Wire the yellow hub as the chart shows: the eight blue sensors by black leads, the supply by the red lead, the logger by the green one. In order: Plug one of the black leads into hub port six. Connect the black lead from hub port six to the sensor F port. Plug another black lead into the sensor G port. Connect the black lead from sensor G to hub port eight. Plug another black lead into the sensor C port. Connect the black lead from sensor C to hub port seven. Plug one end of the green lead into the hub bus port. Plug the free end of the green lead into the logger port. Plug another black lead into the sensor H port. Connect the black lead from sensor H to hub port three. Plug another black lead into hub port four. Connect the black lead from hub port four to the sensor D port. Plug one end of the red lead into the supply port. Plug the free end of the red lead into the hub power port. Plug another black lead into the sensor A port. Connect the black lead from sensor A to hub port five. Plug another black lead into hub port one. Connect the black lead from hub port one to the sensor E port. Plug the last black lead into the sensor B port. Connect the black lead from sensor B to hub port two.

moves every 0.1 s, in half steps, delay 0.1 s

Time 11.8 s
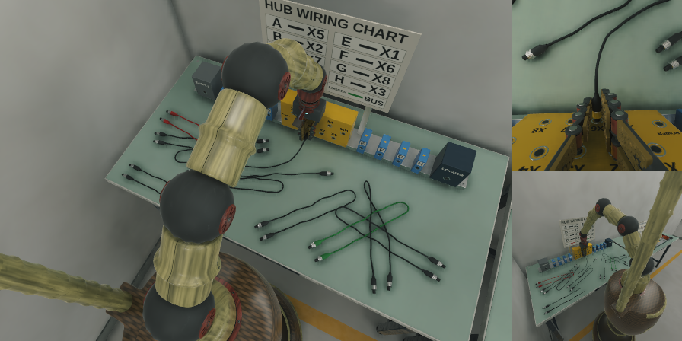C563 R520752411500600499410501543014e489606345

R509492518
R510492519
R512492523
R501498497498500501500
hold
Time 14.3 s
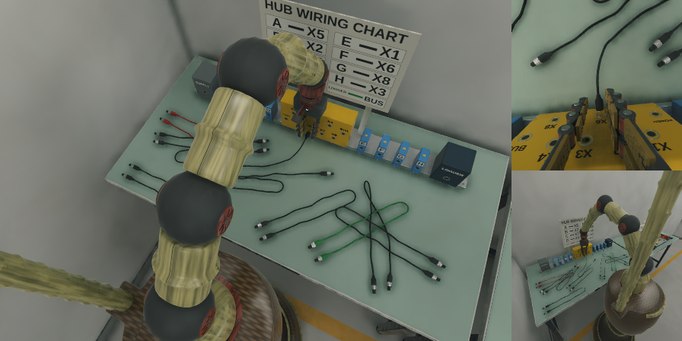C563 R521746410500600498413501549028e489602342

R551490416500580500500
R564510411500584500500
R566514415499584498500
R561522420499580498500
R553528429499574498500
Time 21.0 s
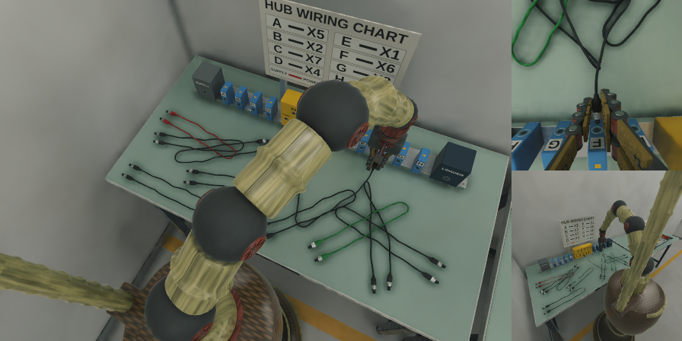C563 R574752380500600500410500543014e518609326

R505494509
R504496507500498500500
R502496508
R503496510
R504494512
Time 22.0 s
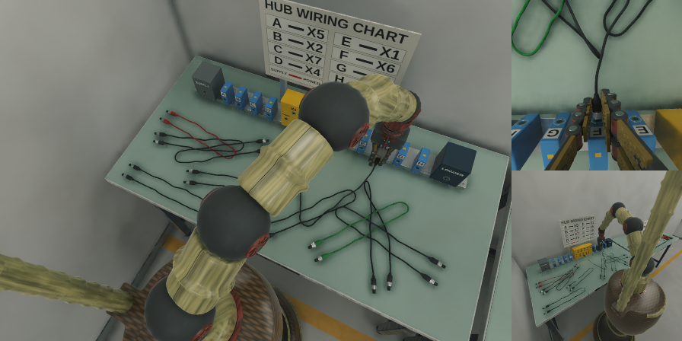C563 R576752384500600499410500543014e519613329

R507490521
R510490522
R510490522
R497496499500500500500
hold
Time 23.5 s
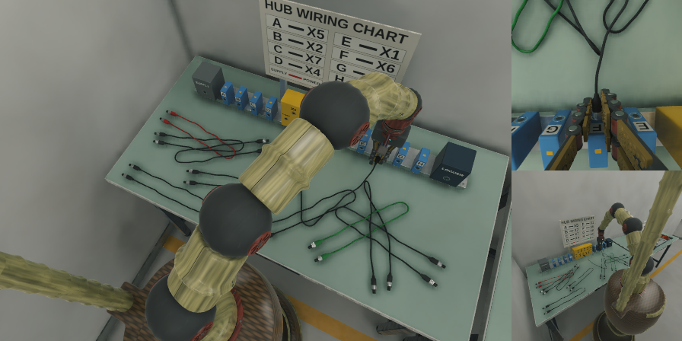C563 R577752386499600498410500543014e520614329

R496496497500500500500
hold
hold
hold
R497496499
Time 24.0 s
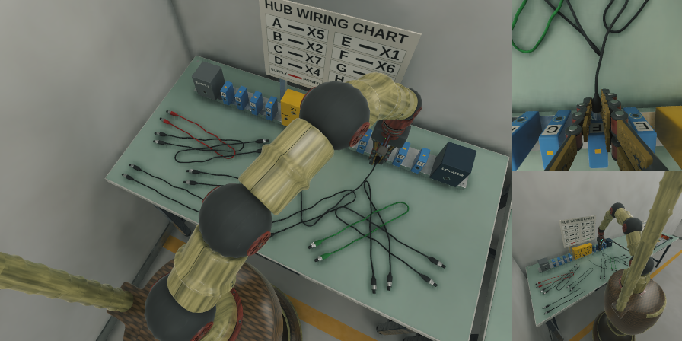C563 R577752386499600498410500543014e520614329

hold
hold
hold
hold
R497496499500500500514
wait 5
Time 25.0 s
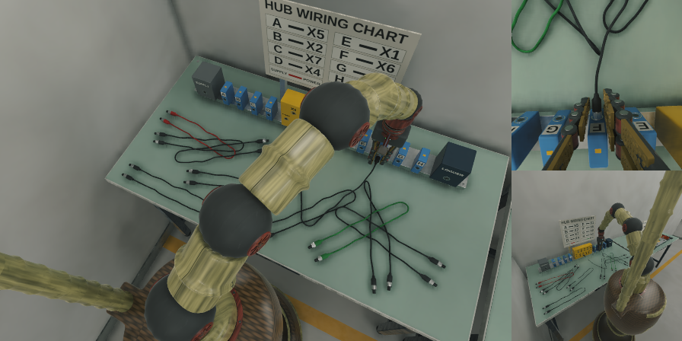C563 R577752386499600498410500543026e520614329

hold
hold
R495486496
R493466490
R489448472500508500500
R482438441500520500500
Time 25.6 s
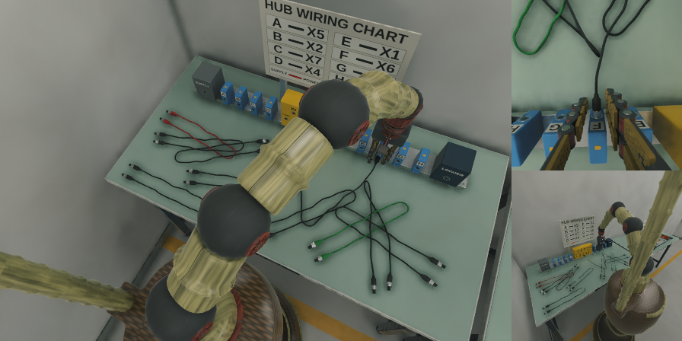C563 R576750385499600498410500543028e519612328

R479452414500542500500
R480476399500568500500
R482500394498584501500
R486510394498590501500
R486512394497590499500
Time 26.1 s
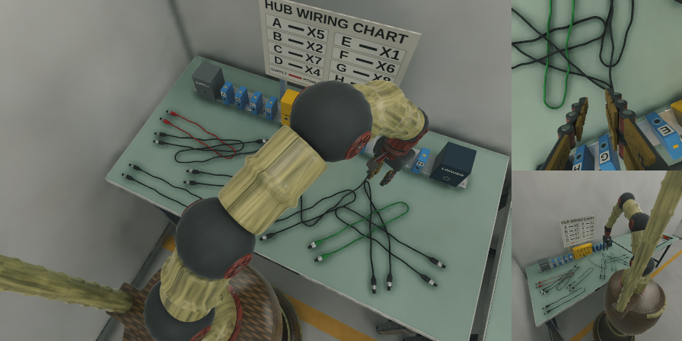C563 R572742361499600500444500583028e516597316

R484510393499588498500
R484508393499588498500
R483508391500590500500
R484508393498590501500
R484510393497588499500
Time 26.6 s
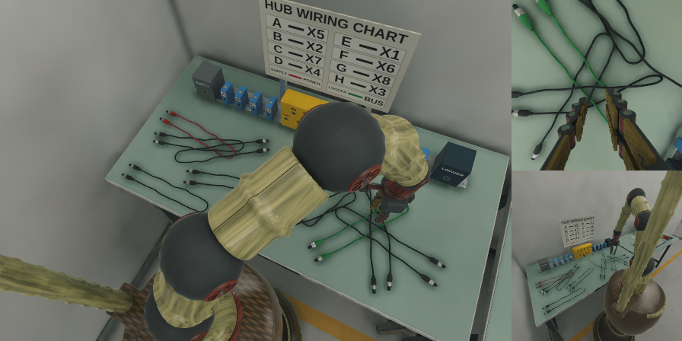C563 R569745334499600501521499598028e516591302

R485510395497588499500
R484510393497590499500
R486508394497590499500
R484510393498588501500
R485508395498586501500
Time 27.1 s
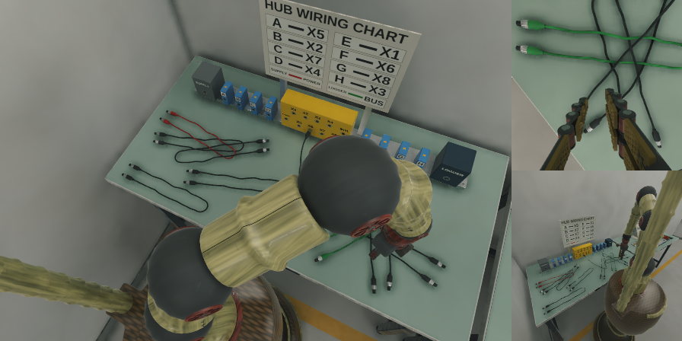C563 R566748309500600501580500559028e517588288

R484510398497586499500
R487506412497572499500
R489506433497552499500
R493502458497530499500
hold
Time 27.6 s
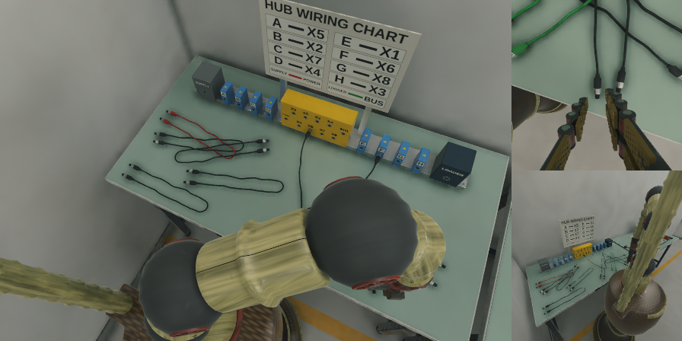C563 R563751285500600501600500496028e518587275

R498496496
hold
hold
R501504511500500500500
R504516525
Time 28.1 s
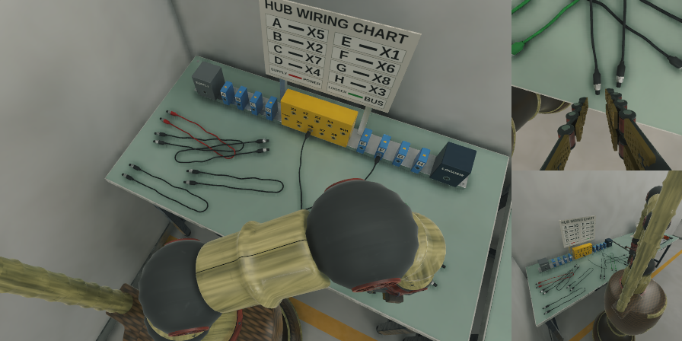C563 R562751283500600500600500491028e518587274

R505534538
R503546539
R502546526
R498536510
R496518500
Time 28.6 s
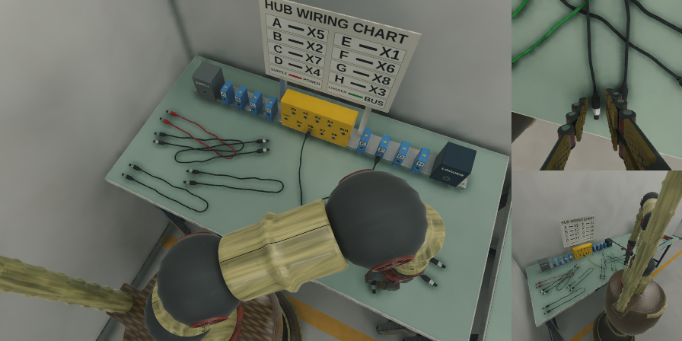C563 R564762291499600499600500491028e524594281

R496504497
hold
hold
R497498499500500500480
hold
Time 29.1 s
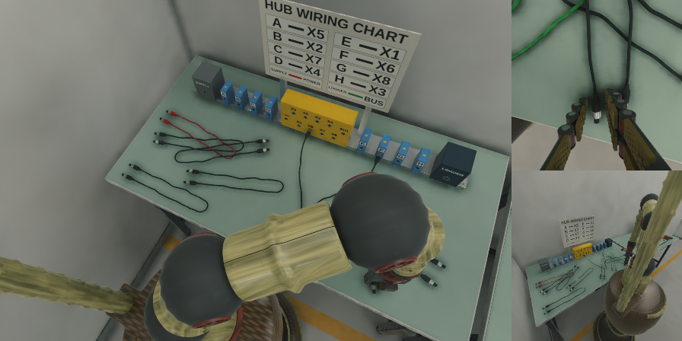C563 R564764291500600500600500491028e526597281

R497496499
hold
hold
hold
hold
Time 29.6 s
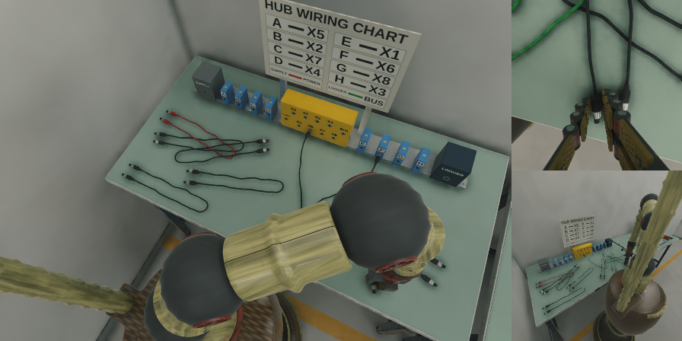C563 R564764291500600500600500491015e526597281

hold
hold
hold
R497494499
R497478499
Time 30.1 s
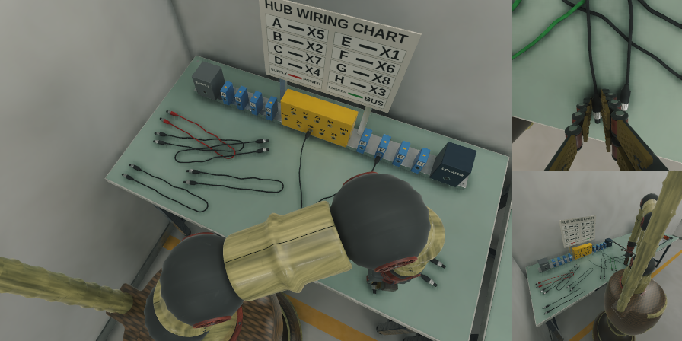C563 R564764291500600500600500491014e526597281

R499458503500496500500
R504438525500478500500
R510432549500456500500
R517444566500434500500
R519466574500420500500
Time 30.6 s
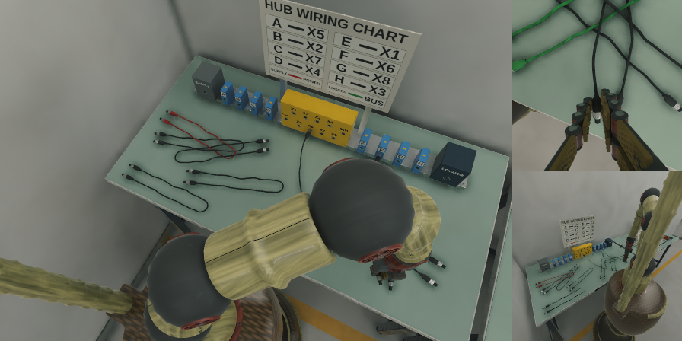C563 R565753296500600500600500506014e520589282

R521482577501414502500
R521486577501414502500
R520484576503414501500
R520482576502414499500
R518484576502412499500
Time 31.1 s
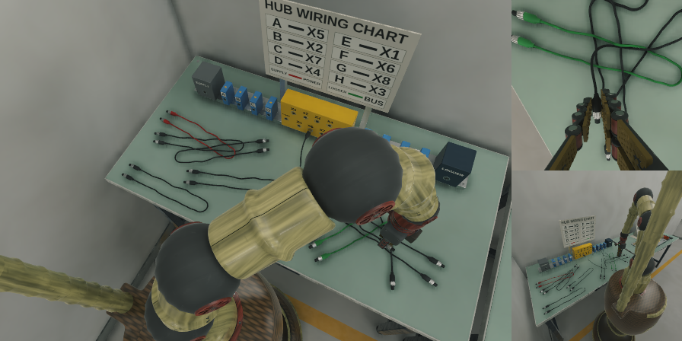C563 R571748316500600499569501573014e518590292

R519486578502412499500
R519486578503414501500
R519484578503414501500
R521484577502414499500
R521484577502412499500
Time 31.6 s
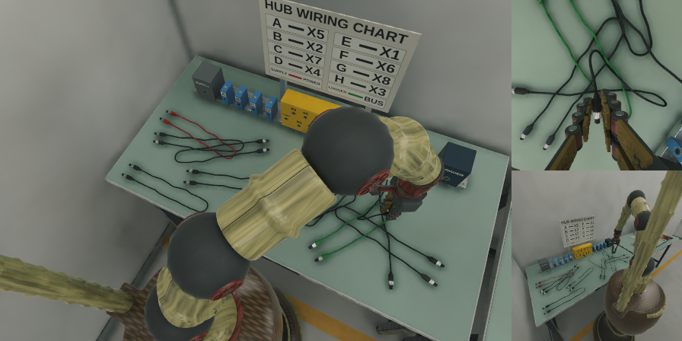C563 R577744338500600500490500599014e519593302

R518486576502412499500
R519486578502414499500
R519488578500414500500
R523492581500418500500
R525514584502438499500
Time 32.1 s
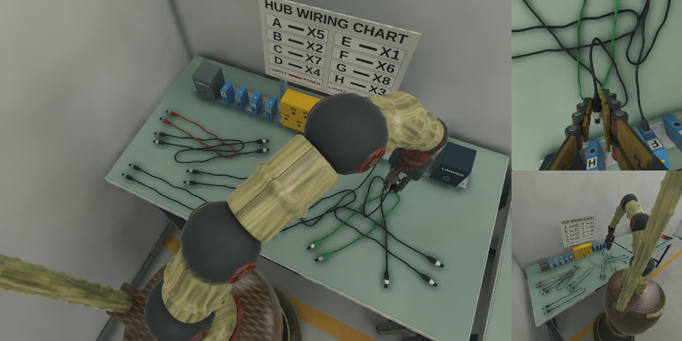C563 R583742359500600499423500563014e520599312

R525536582502464499500
R518548559502484499500
R510540531
R500522509
hold
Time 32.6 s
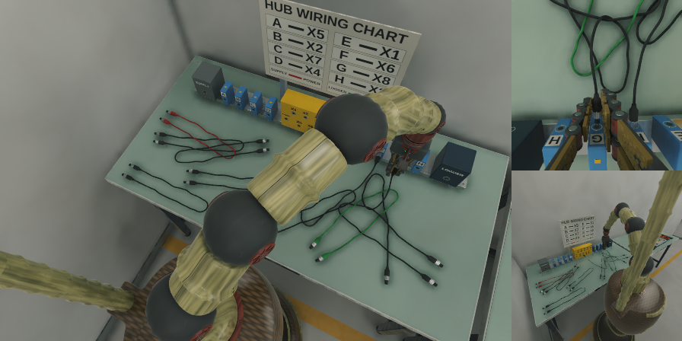C563 R588751374499600499410500543014e525613322

hold
hold
hold
hold
hold
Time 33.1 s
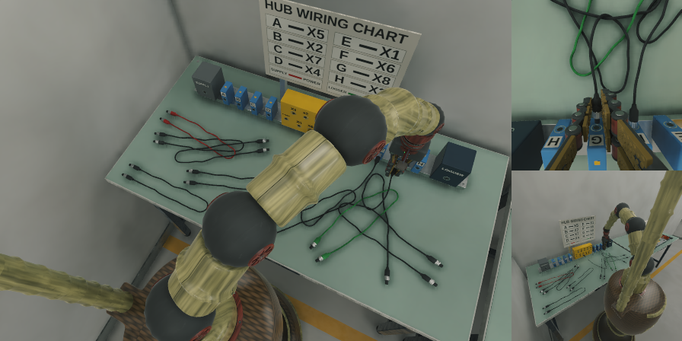C563 R588752374500600500410500543014e525614322

R500496500
R502496504500498500500
R506496506
R505496509500498500500
R505494509
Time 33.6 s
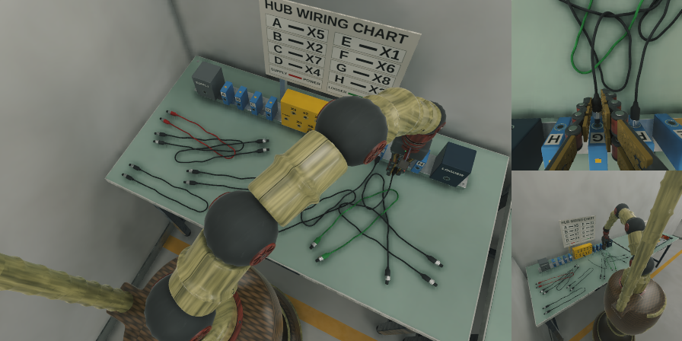C563 R589752375500600500410500543014e526615323

R503494510
R503496510
R504494512
R505494513
R506492515
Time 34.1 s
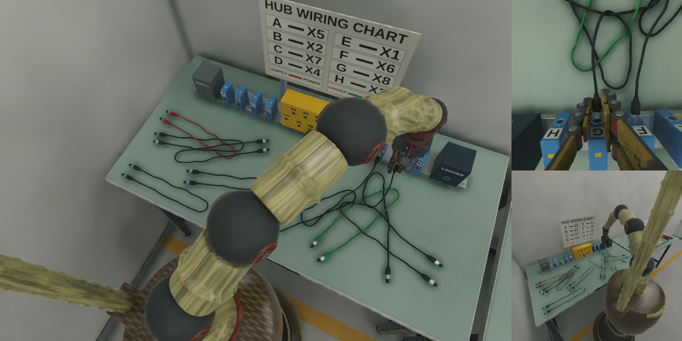C563 R590752377499600499409500542014e526617324

R507492517
R508490519
R510490522
R509490520
R497496499500500500500
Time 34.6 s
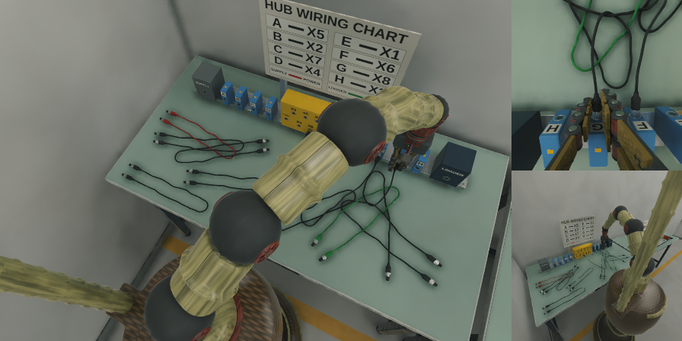C563 R591752379498600498409500542014e527619325

R497494499504500498500
hold
R497492499
hold
hold
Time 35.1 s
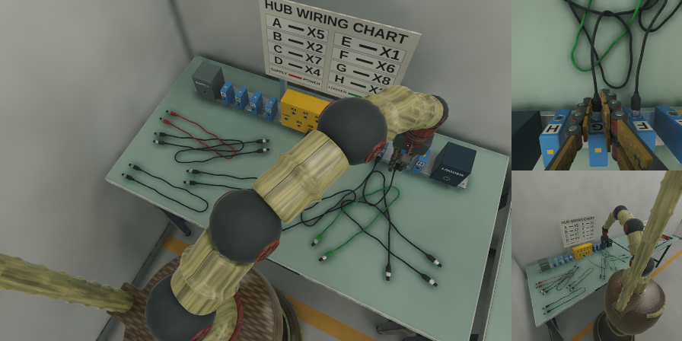C563 R591752379499600499409500543014e527618325

R496490497503498496500
R495490496
hold
hold
hold
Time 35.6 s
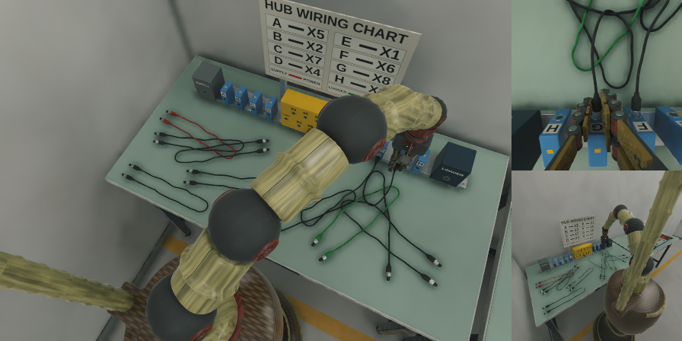C563 R591752379500600499409501542014e526617324

hold
hold
hold
hold
hold
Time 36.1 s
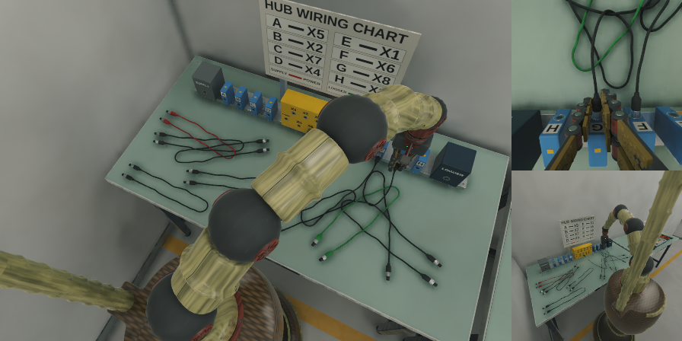C563 R591752379500600499409501542014e526616324

R496496497
hold
hold
hold
R497496499
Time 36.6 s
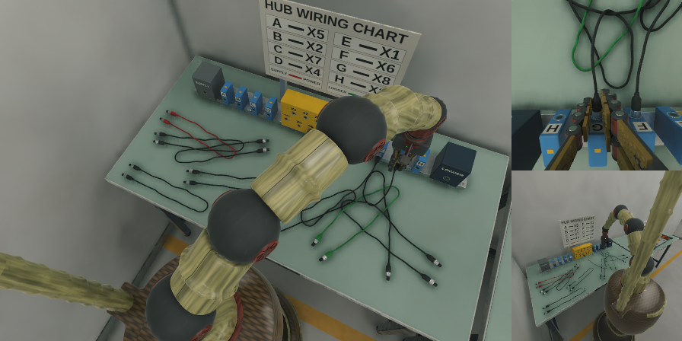C563 R591752379501600500409501542014e526617324

hold
hold
hold
R497496499500500500514
hold
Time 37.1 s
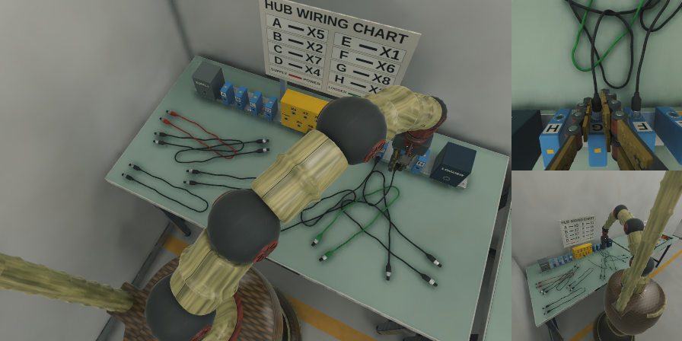C563 R591752379500600500409501542014e526617325

hold
hold
hold
hold
R496494497
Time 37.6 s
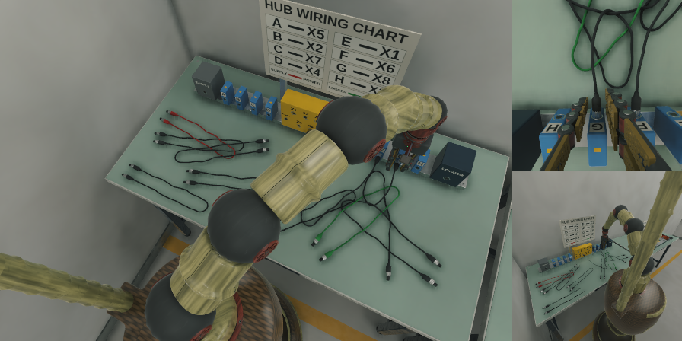C563 R591752379500600500409500542028e526617325

R494474494
R492452486500502500500
R487436459500518500500
R478442430501540502500
R475462411501564502500
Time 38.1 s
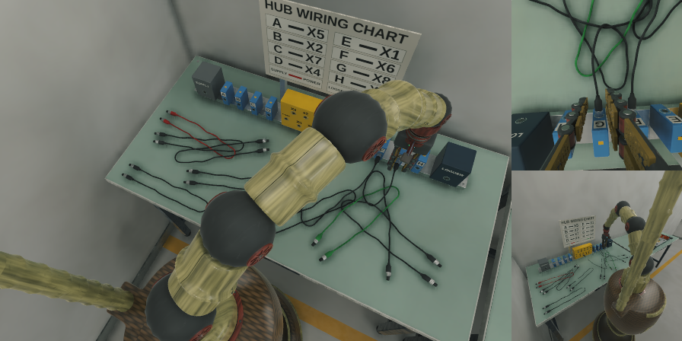C563 R589743373500600500413500549028e524610321

R479488405500582500500
R480508404498590501500
R483512405498592501500
R481510406499592503500
R480510404498592501500
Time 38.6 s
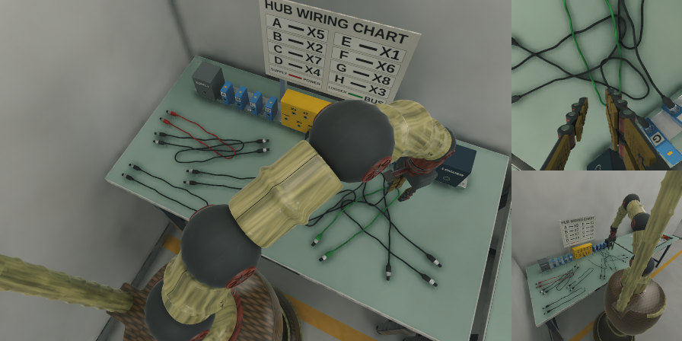C563 R585742349500600501470499595028e522599309

R480508404498592501500
R480510404498592501500
R481510406498592501500
R481510406498592501500
R481510406498592501500
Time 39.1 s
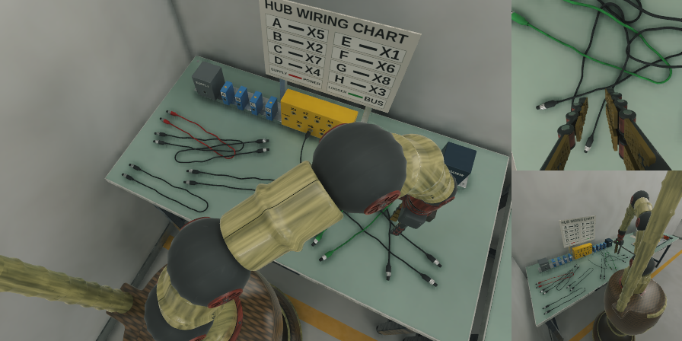C563 R580746324499600501550500587028e521594296

R480510404498592501500
R480510404498592501500
R481510406497592499500
R482510407497590499500
R482508412498584501500
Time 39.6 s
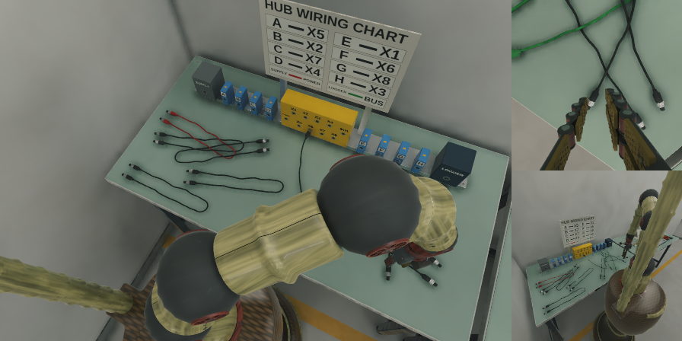C563 R576749300500600501598500522028e522591284

R484506427498568501500
R489504445497546499500
R493502470497524499500
hold
hold
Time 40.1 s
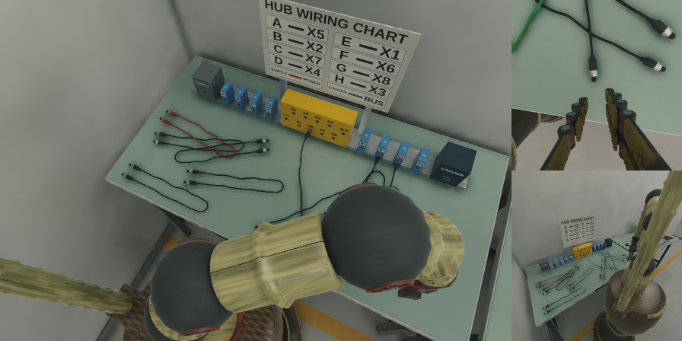C563 R574751285499600501597501477028e522590275

hold
R499500512
R502506524500498500500
R506514545500496500500
R505520556499496498500
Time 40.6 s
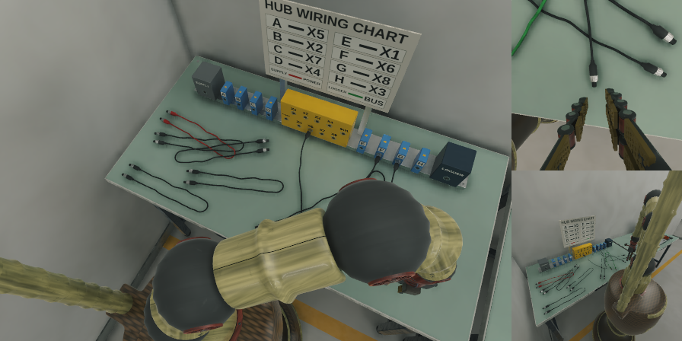C563 R574752288499600500597501477028e523591277

R505532556499496498500
R504540546
R500540525
R498532508
R497516499
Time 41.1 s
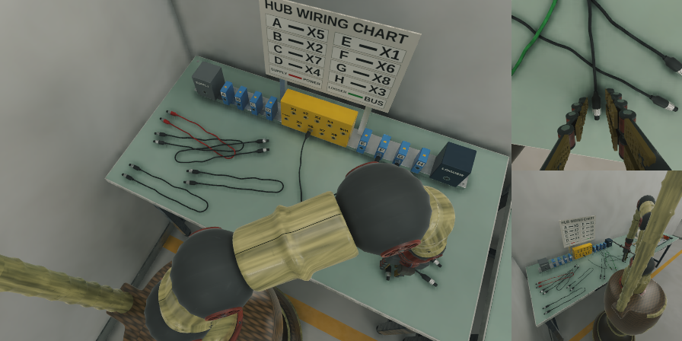C563 R576762300500600499598500480028e528599285

hold
hold
hold
R498496501502500499479
hold
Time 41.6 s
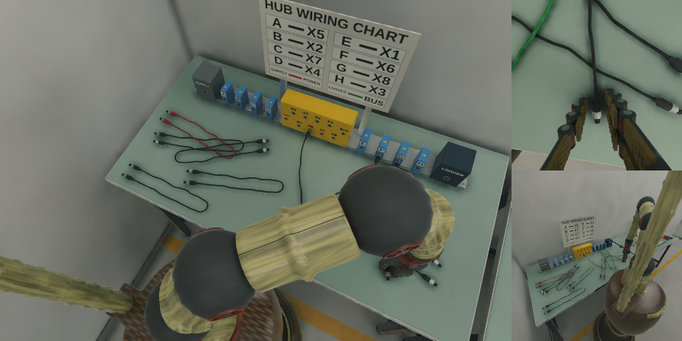C563 R576764300500600500598500480028e529601286

hold
hold
hold
hold
hold
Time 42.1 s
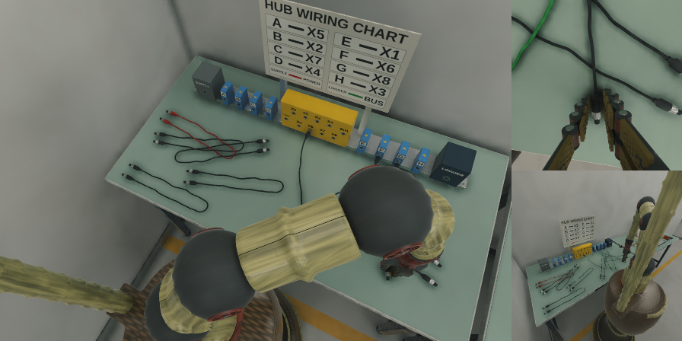C563 R576764300500600500598500480016e529601285

hold
hold
hold
R497494499
R497476499
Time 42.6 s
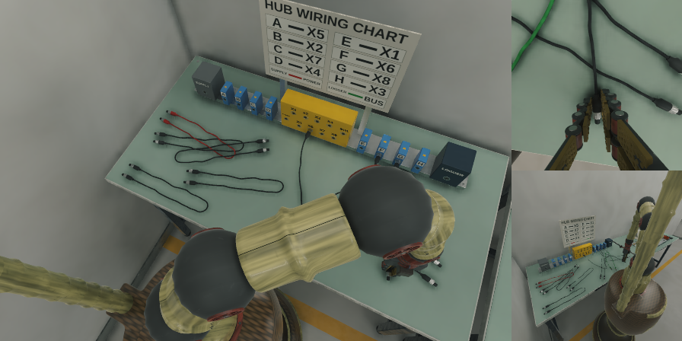C563 R576764300500600500598500480014e529601285

R495452503500496500500
R486430528500480500500
R471424556500458500500
R463442579498434501500
R459466590498416501500
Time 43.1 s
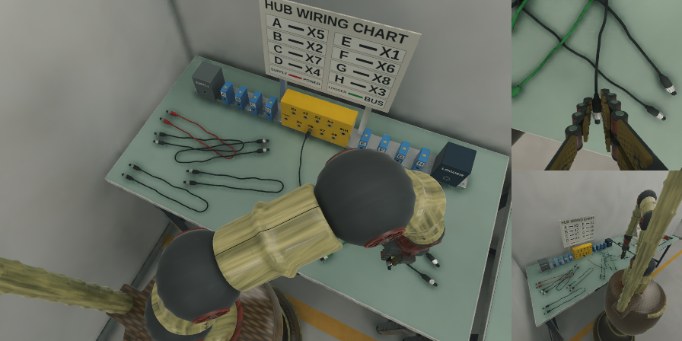C563 R572750308501600500600499500014e521592287

R459484592501408502500
R459486592503406501500
R459486592503406501500
R459486592501406502500
R457486593501408502500
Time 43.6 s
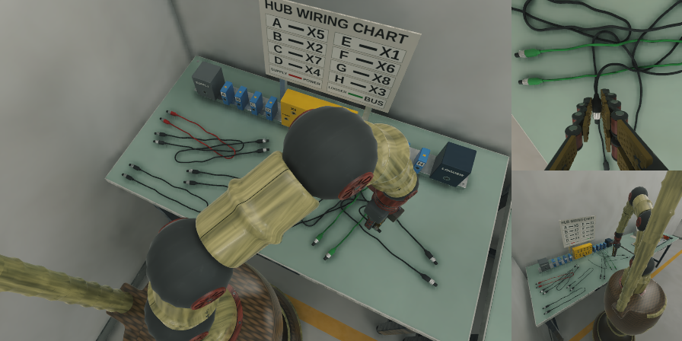C563 R563746330501600500574500567014e513589299

R457488593501408502500
R457486593503406501500
R459486592503406501500
R458486591503408501500
R459486592500408500500
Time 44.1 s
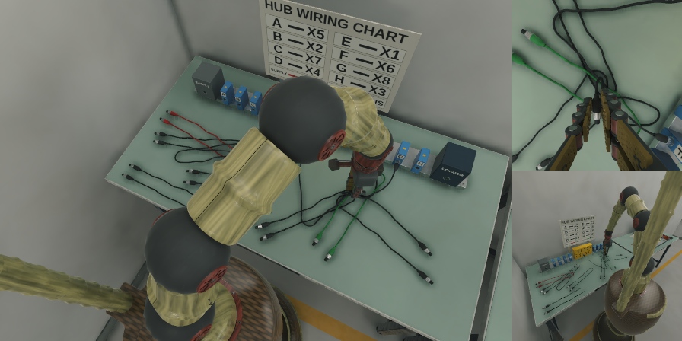C563 R552743356500600500492500600014e506590311

R459486592500408500500
R457486593501408502500
R456488596503408501500
R457492598503412501500
R464516599501440502500
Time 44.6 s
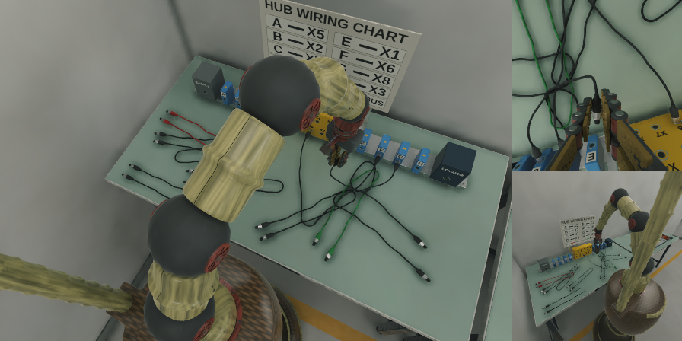C563 R542741379501600500426501567014e499592323

R476540595503470501500
R489554565
R502548533
R504526507
R503506496502500499500
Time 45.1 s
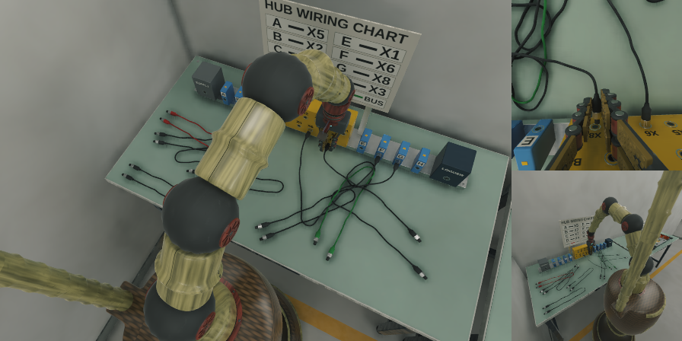C563 R537752399500600500410500543014e498604336

hold
hold
hold
hold
hold
